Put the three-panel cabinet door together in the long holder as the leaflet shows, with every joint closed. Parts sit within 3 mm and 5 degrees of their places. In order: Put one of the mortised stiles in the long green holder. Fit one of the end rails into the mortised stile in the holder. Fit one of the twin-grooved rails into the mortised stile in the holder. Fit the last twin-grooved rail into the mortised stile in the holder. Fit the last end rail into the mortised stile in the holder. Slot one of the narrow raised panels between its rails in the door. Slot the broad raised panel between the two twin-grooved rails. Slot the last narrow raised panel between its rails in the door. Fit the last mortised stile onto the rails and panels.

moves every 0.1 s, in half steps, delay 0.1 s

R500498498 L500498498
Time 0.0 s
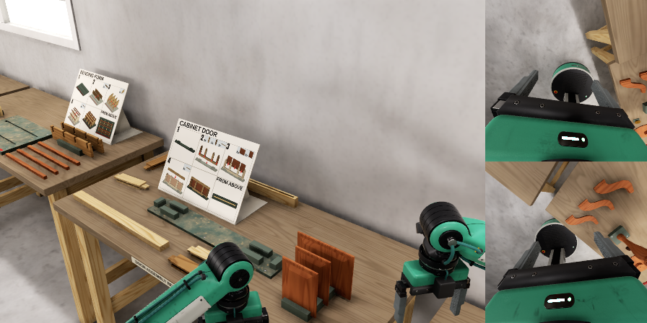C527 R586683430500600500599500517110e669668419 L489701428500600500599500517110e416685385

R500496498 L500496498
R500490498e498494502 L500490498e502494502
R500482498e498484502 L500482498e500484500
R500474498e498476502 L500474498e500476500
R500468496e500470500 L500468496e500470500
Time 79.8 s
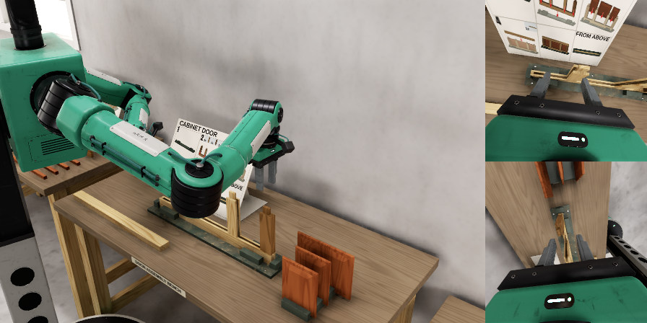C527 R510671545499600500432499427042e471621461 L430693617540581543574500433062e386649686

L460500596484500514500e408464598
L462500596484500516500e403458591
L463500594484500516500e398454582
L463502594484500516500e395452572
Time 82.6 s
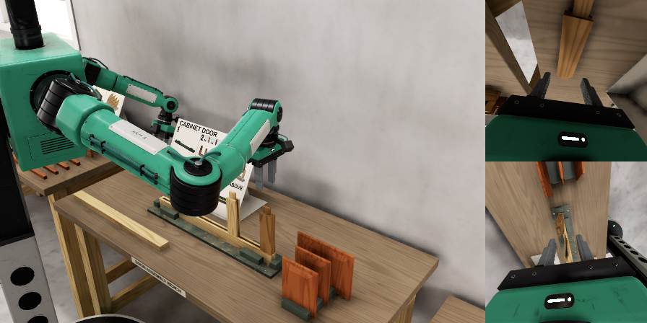C527 R510671545499600500432499427042e470621461 L396732730470591470571500429062e338634717

hold
hold
L498498498
hold
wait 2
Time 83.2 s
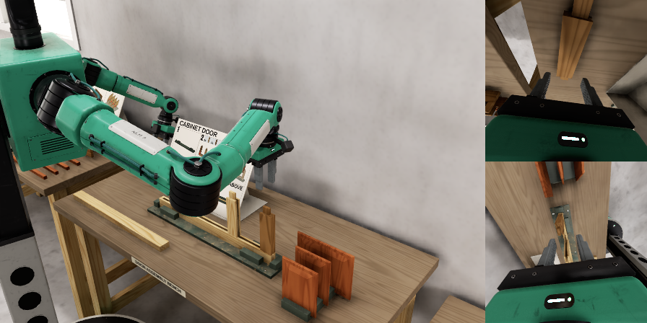C527 R510671545499600500432499427042e470621461 L396732730470591470571500429062e338634717

hold
hold
hold
L500498498
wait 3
L498520500
L498542502502500500500
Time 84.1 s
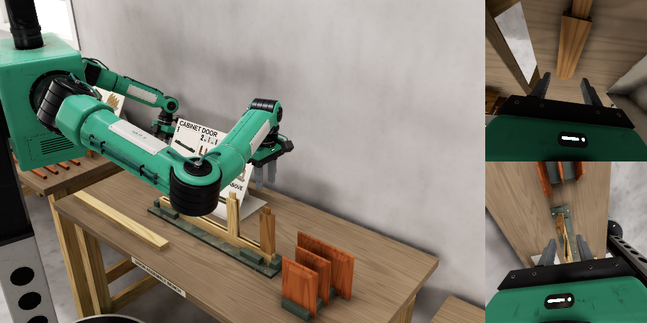C527 R510671545499600500432499427042e470621461 L397732730470591470571500429062e338634717

L500552502
L502548500
L500540498e532522484
L498530500
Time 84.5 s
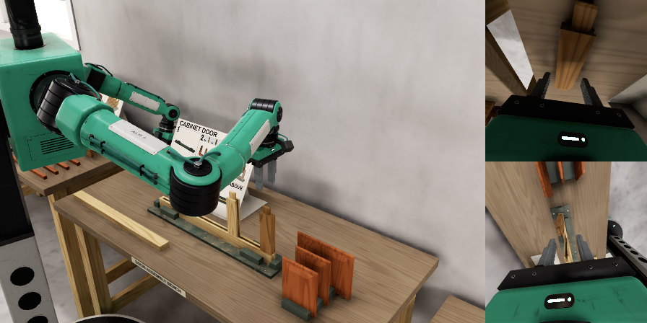C527 R510671545499600500432499427042e470621461 L397742730470591470571500429062e343640713

L498514500
L498504498
hold
hold
L498498500500500500460
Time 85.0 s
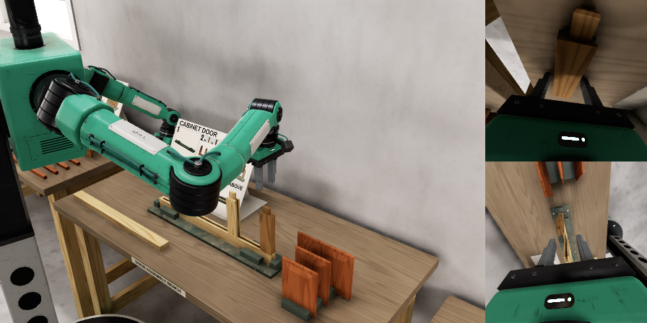C527 R510671545499600500432499427042e470621461 L397747730470591470571500429062e346642712

L498498500500500500460
L498498498500500500460
L498498498500500500490
L498498500500500500490
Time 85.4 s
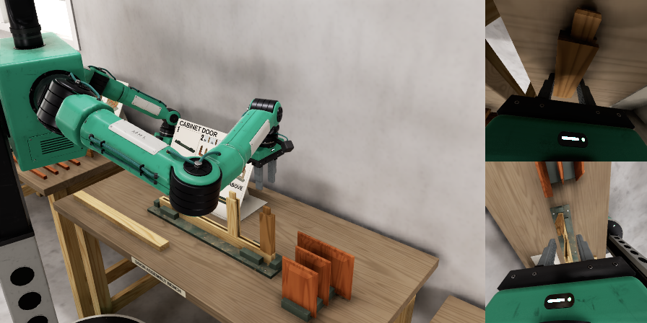C527 R510671545499600500432499427042e470621461 L397747730470591470571500429043e346642712

L498498500500500500490
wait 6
L498470496
L497438492504500497500
L496418479511500489500
L494412463518500482500
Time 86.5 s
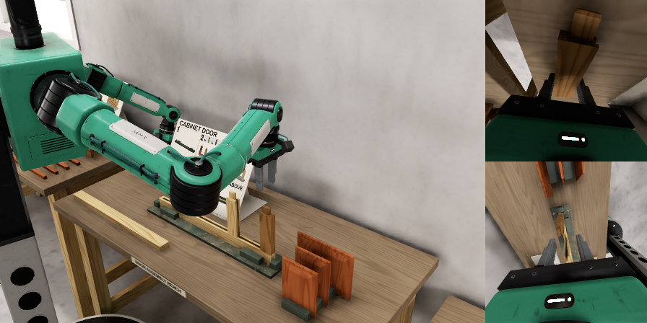C527 R510671545499600500432499427042e470621461 L397739729472592473571501429043e337635717

L494410449523500477500
L497414439525498475500e417440518
L501430428525498473500
L505446420525498473500
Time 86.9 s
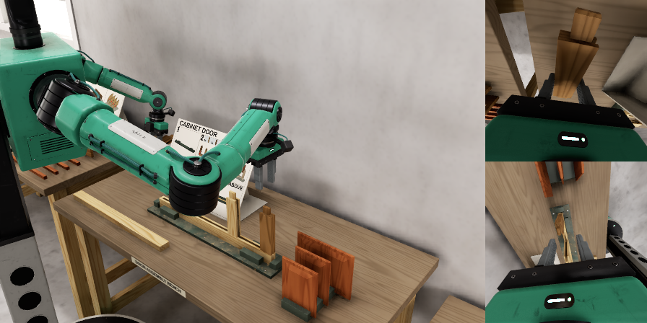C527 R510671545499600500432499427042e470621461 L396720718489599491571502430043e318622721

L508462416527500475500
L510474417527500475500
L514484415527498473500
L516490415527498473500
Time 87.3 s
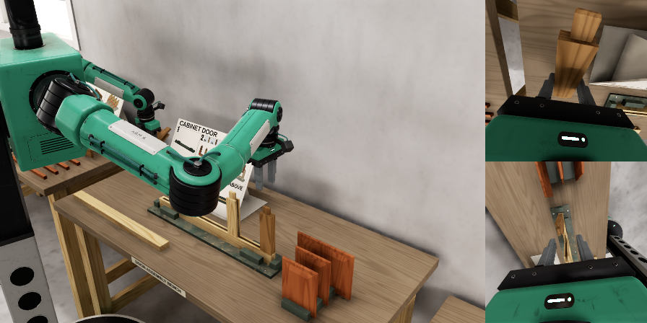C527 R510671545499600500432499427042e470621461 L398714702506599509572502430043e313621721

L518494416527500473500
L520496418527500473500e537546490
L520496418527500473500e548556486
L520494418527498473500e555568478
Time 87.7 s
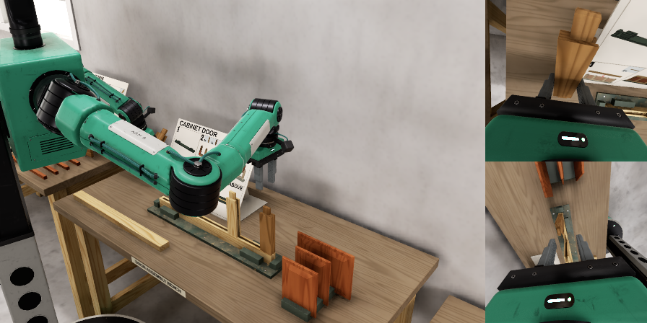C527 R510671545499600500432499427042e471621461 L403712682527591531573501431043e319632718

L520494418527498473500e560576469
L518492416529500473500e565582459
L519492412529500473500e570588450
L519494408527498473500e576592437
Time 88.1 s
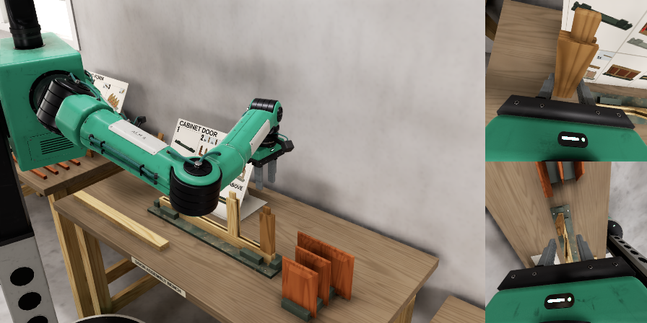C527 R510671545499600500432499427042e471621461 L407711664544576548573501432043e333650709

L521492406527498473500e581588427
L525492404529500475500e582580417
L539496412527500475500e569576412
L551502428523500477500e539574410
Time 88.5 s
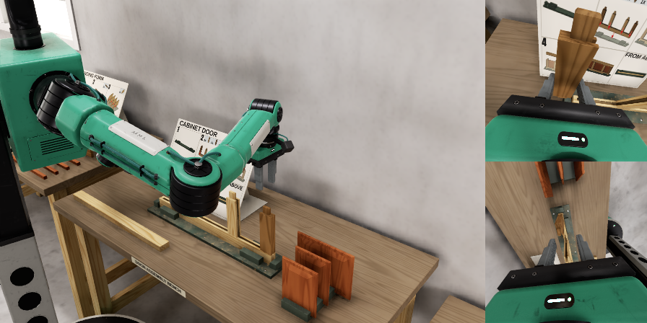C527 R510671545499600500432499427042e471621461 L413710643556555562574501433043e349668692

L539514456516500486500e502560432
L518526484509500493500e481538459
L504522500e480516483
hold
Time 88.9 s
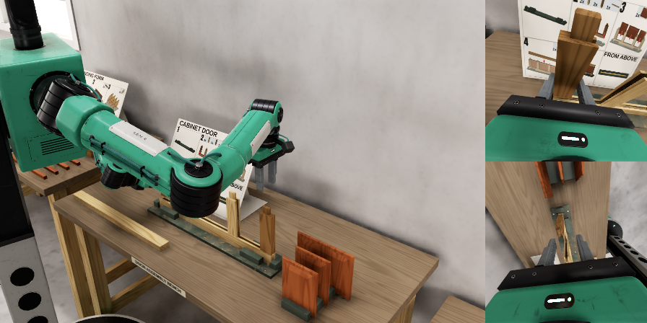C527 R510671545499600500432499427042e471621461 L420714635560542568575501434043e348677681

L498500502
hold
hold
hold
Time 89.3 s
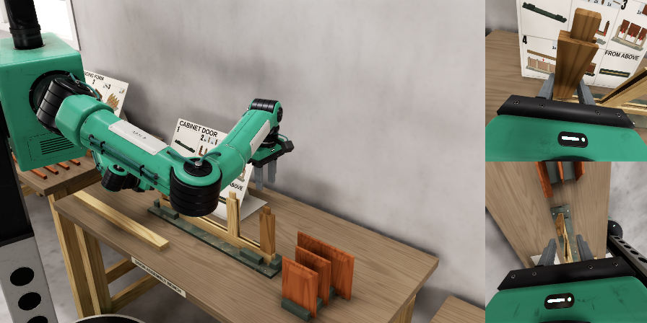C527 R510671545499600500432499427042e471621461 L420714635560542568574501433043e348677681

hold
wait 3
L498500502
hold
hold
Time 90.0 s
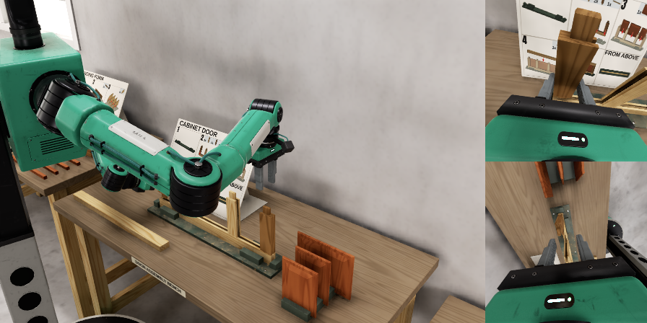C527 R510671545499600500432499427042e471621461 L420714636560542568574501433043e347677681

hold
L496500502500500498500
L495502505e488506499
L497506506e480510496
L498508504e481510492
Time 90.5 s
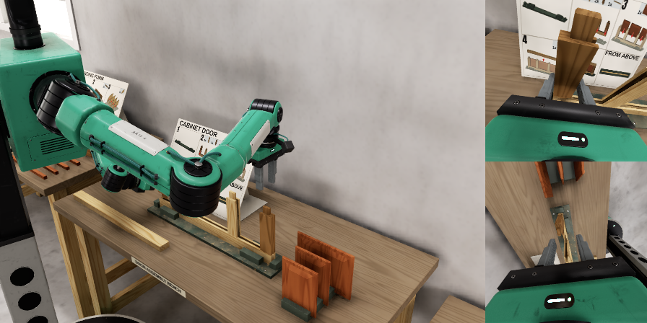C527 R510671545499600500432499427042e471621461 L420715636561542568574500433043e346678681

L498508502500500498500e483508492
L496510502e483510490
L496510500e483510490
L498510502e483510488
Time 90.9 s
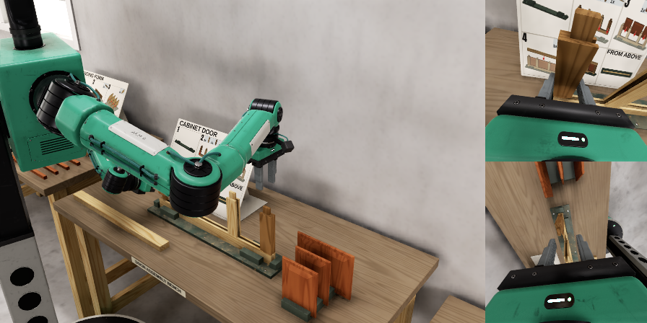C527 R510671545499600500432499427042e471622461 L420717636561542568575499433043e341680679

L498508502e487508490
L498510502
L498510502
L498510504
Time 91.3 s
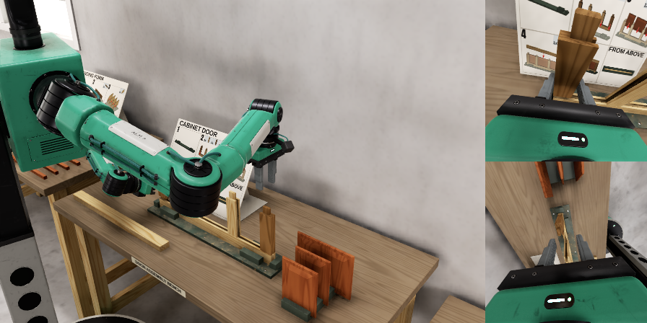C527 R510671545499600500432499427042e471622461 L420719636561542568574499433043e339682678

L498510504
L498510502
L498508502
L498504502
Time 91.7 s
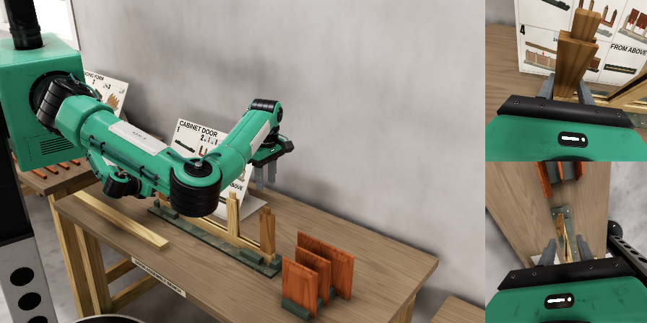C527 R510671545499600500432499427042e471622461 L420722636561542567574499433043e339682677

hold
hold
L498498502
hold
hold
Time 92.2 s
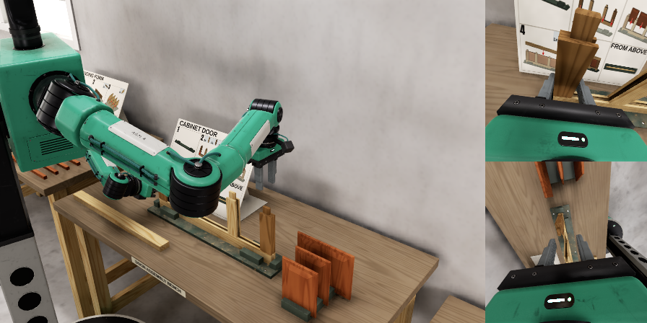C527 R510671545499600500432499427042e471622461 L420722636561542568574500433043e339682677

hold
hold
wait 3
L498498500500500500517
hold
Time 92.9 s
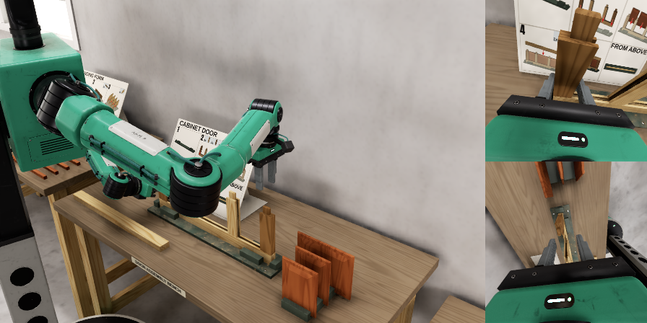C527 R510671545499600500432499427042e471622461 L420722636561542567575499433045e339682677

hold
hold
R500500498500500500496 L496496500
R514510484 L489478493e479510489
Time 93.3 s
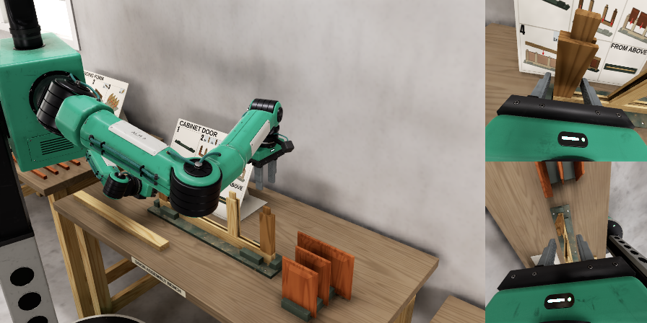C527 R510671545499600500432499427038e471622461 L420722636561542568575500433060e339682677

R528524467 L480456483e457520475
R544534451 L471430476e442526463
R553542440500498498500 L469412476e439526456
R560546437 L477404489e441524453
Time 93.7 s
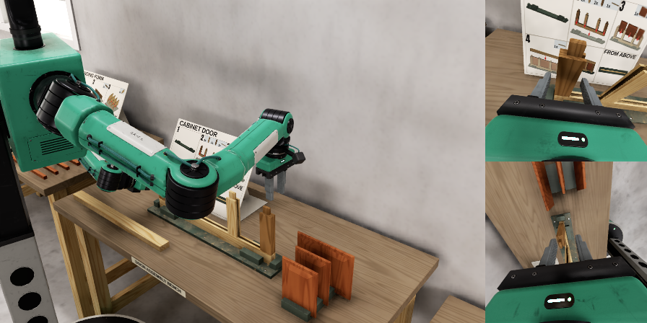C527 R518677537499600500432499427038e469621459 L416711633561542567574500433060e330686673

R562548437 L487400505e447520451
R560546437500498498500 L496402518e458518451
R558546436 L503402529e466518448
R552548438 L505404539e472518444
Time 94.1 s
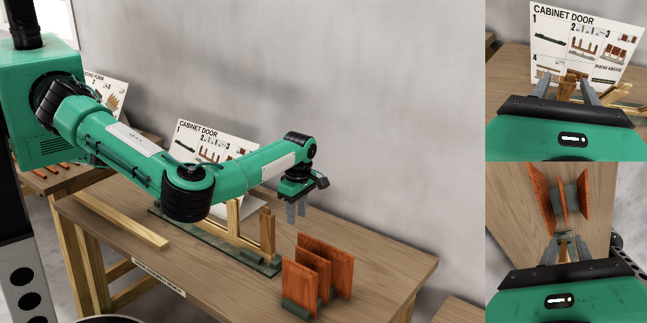C527 R532688522499600501433500426038e467622456 L414690634561543567574500433060e319690663

R545550447 L504406549e490512463
R528546467 L504418565e509498505
R514536488 L507432579e517486540
R502520498 L505454593e505476561
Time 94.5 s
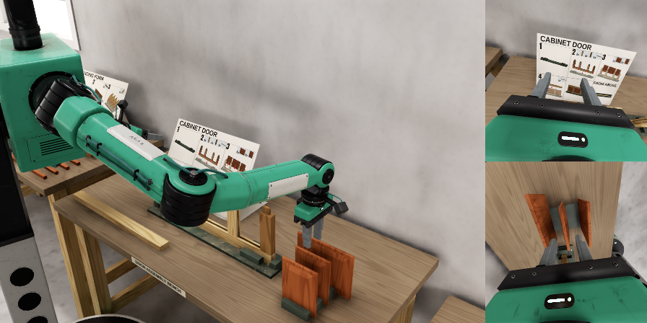C527 R540699512499600501433500426038e467625458 L416670648561542567574500433060e317691660

L502472601e486468571
L500484605e471460575
L498494602e463454572
L498498600e460450566
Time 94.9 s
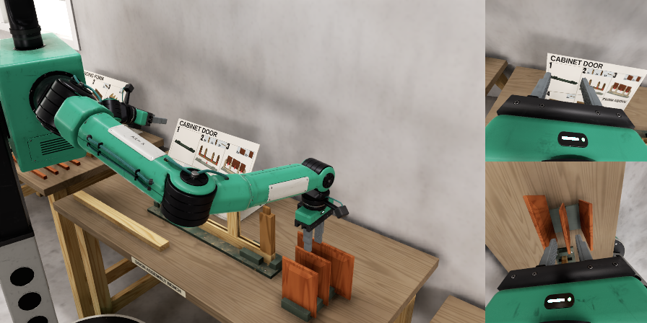C527 R540700512500600500433500426038e467625458 L417666668561542567574499433060e313685671

L499500597e461450560
L500500599e463448556
L502502603e466448552
L502500605e466444548
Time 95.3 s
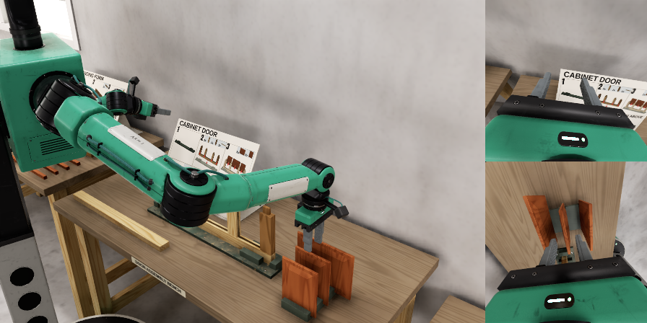C527 R540700512500600500433500426038e467625458 L418666689561542567575500433060e304674685

L497498606e466442546
L497496606e471444543
L498498604e476450535
L498496600e482454530
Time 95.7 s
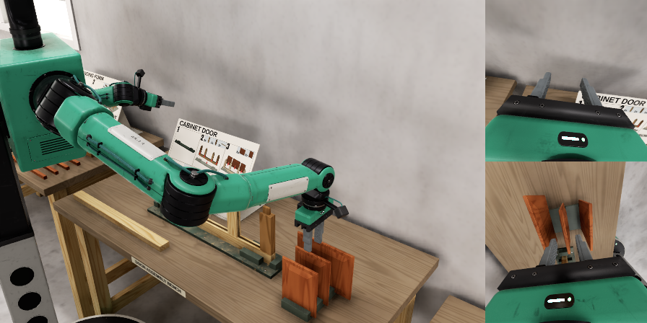C527 R540700512500600500433500426038e467625458 L419666712561542567575499433060e297662695

L499496593e489460527
L500498570e496472520
L499498546
L497498522
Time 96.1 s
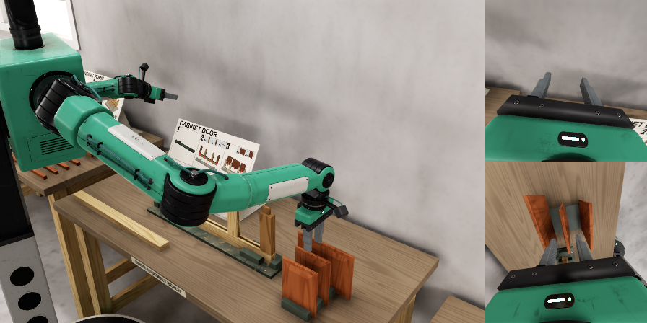C527 R540700513500600500433500426038e467625458 L419666730561542567574499433060e294654701

hold
hold
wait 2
R500498500
hold
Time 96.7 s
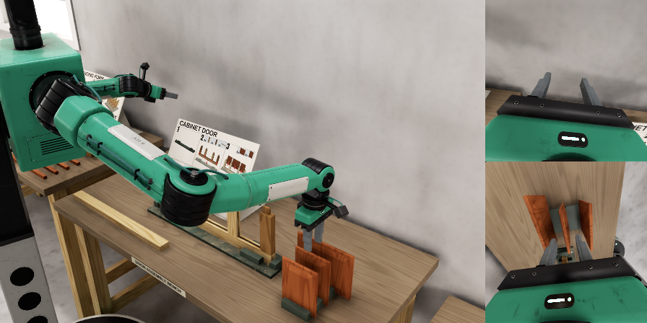C527 R540700512500600500433500426038e467625458 L419666732561542567574499433060e293652701

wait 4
L498500500
hold
hold
hold
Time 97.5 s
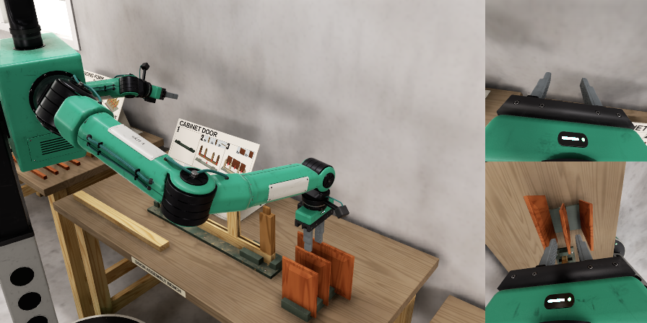C527 R541700513500600500433500426038e467625458 L419666732561542567574499433060e293653701

R498520500500498500500
R500542502
R500550502
R500546498
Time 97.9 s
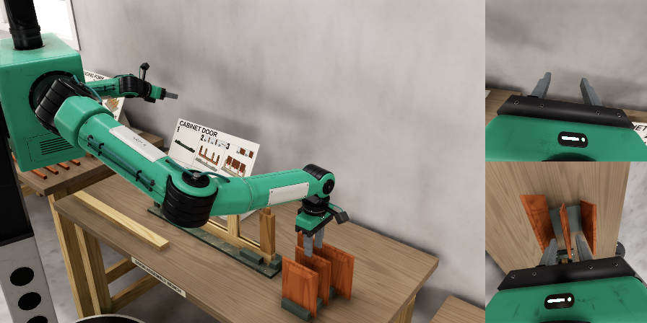C527 R541706513500600500434500425038e467627459 L419666732561542567574499433060e293653701

R498546500
R498544500
R498540500
R498530500
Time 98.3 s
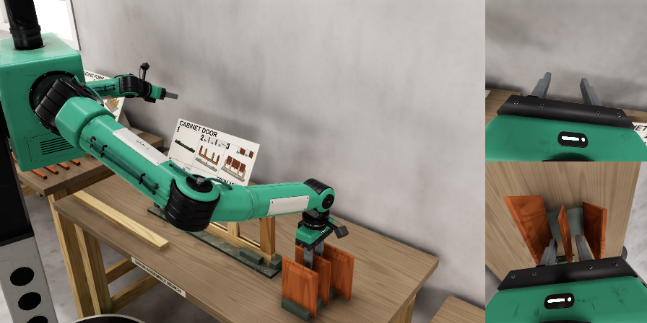C527 R541716513499600500434500425038e468632462 L419666732561542567574499433060e293653701

R498516500
hold
hold
hold
R498498500498500500462
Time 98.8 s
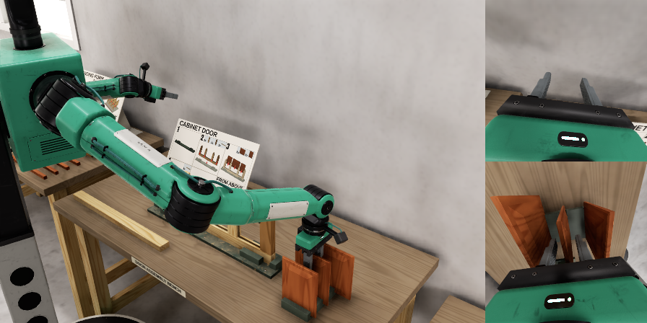C527 R541720513500600500434500425038e468634464 L419666732561542567574499433060e293653701

hold
R498498500500500500500
hold
hold
hold
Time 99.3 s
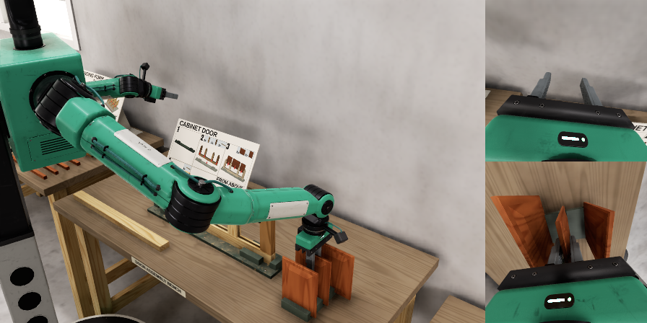C527 R541720513500600500434500425015e468634464 L419666732561542567574499433060e293653701

R498470498
R498438498
R498410502
R494396503
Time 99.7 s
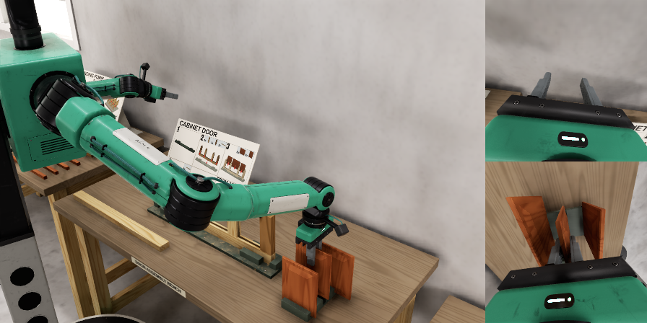C527 R541709513500600500434500425015e468629461 L419666732561542567574500433060e293653701

R491392505 L496498500
R487394509
R478400519500500500500
R464408532
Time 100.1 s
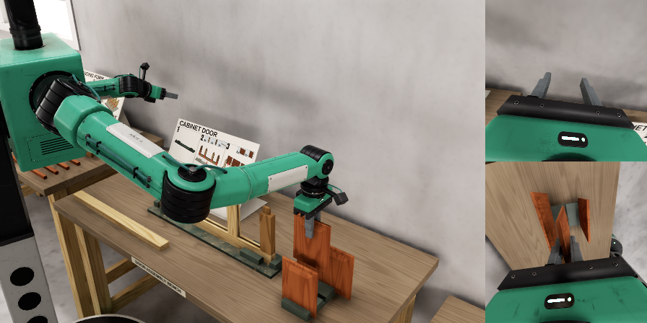C527 R539689514500600500434500425015e467623457 L419666731561542568575500433060e293653701

R448426548
R439444559500500500500
R433460571
R430466576500500500500
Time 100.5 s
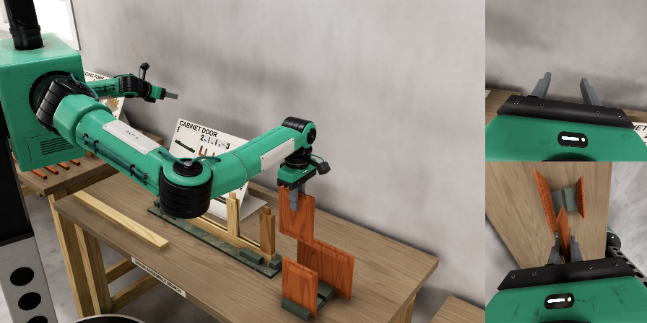C527 R527674527501600499434500425015e467619455 L419666731561542568575499433060e293653701

R429470576
R425470574
R423474573500500500500
R425476572
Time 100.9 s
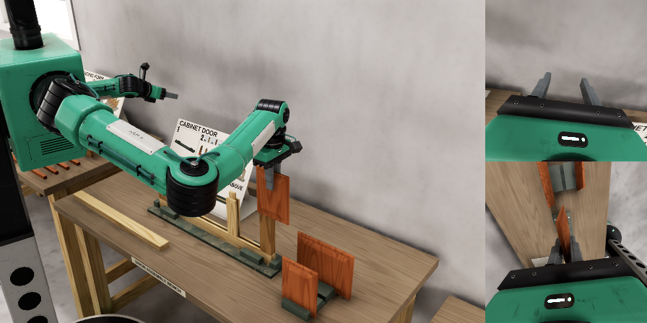C527 R513669542501600499434500425015e469620459 L419666732561542568575499433060e293653701

R425476574500500500500
R425474574
R425474574
R423476573500500500500e530512566
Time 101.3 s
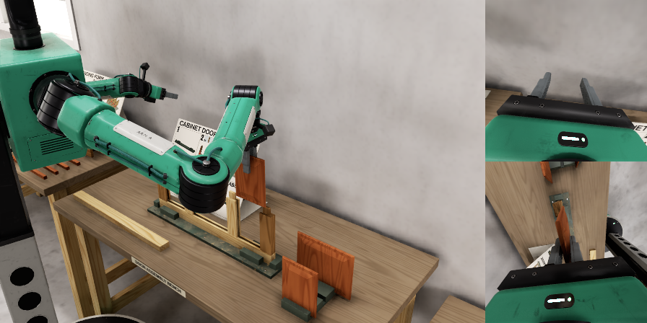C527 R497664558501600499434500425015e474624468 L419666732561542568575499433060e293653701

R423480573e534494569
R423482573500500500500e536482573
R423486571500500500500e535476579
R423492571e533474580
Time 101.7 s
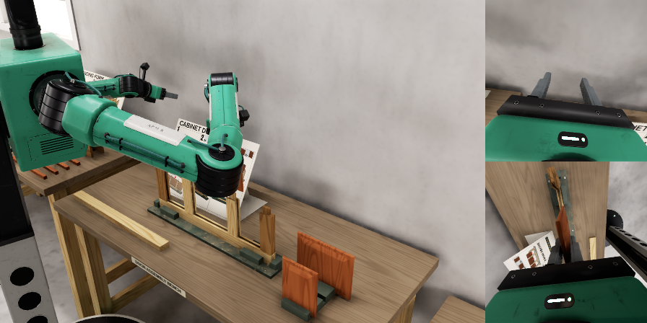C527 R481660574502600498434500425015e481623482 L419666732561542568575499433060e293653701

R425496572500500500500e528482588
R425498572e523482593
R423498573500500500500e518486601
R421496575e516478605
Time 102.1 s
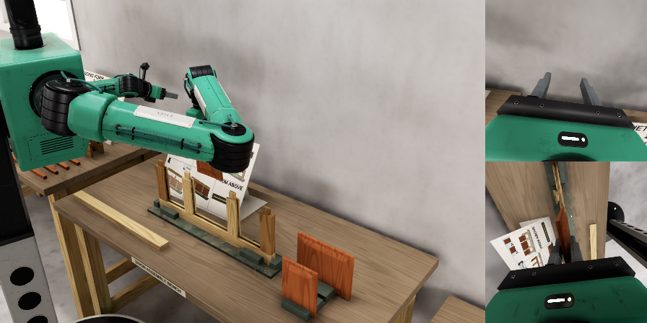C527 R463660592502600497433500425015e489618506 L419666732561542568575499433060e293652701

R423496575500500500500e509476610
R423496573e499488611
R421498573
R423500571500500498500
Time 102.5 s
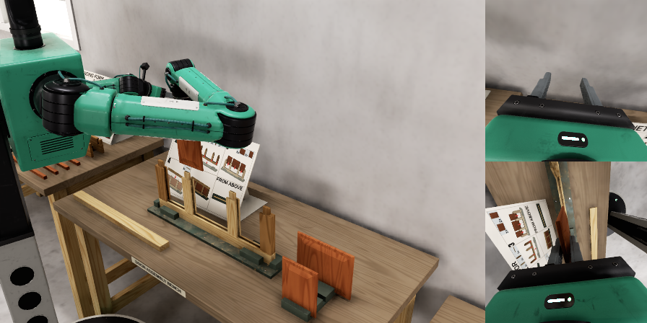C527 R448660607503600497433499425015e490615524 L419666732561542567575499433060e293653701

R427506570
R434514563e479484590
R453524541e485480561
R476526519
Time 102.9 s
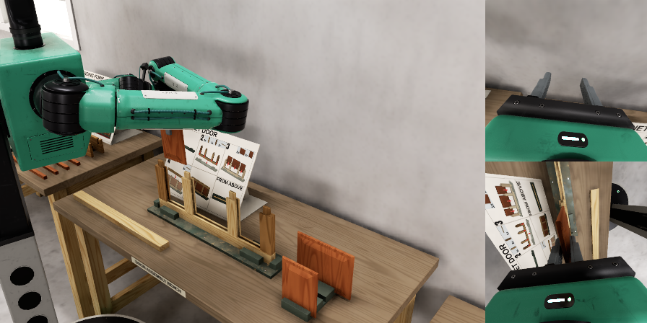C527 R433663623504600496433500425015e485614549 L419667732561542567575499433060e293652701

R492516503
R498504498
hold
hold
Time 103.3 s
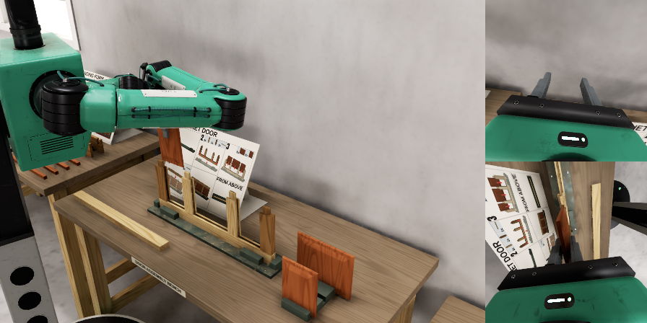C527 R432666624503600497433500425015e484615550 L419666732561542567574499433060e293653701

hold
hold
R501498494
R501498492
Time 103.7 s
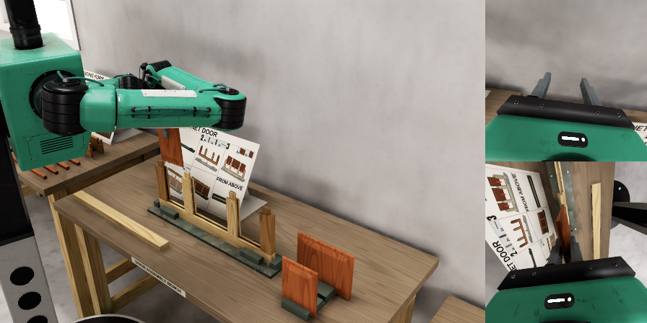C527 R432666624503600497433500425015e484615550 L419667732561542567575499433060e293653701

hold
hold
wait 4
R500500498
R500504500
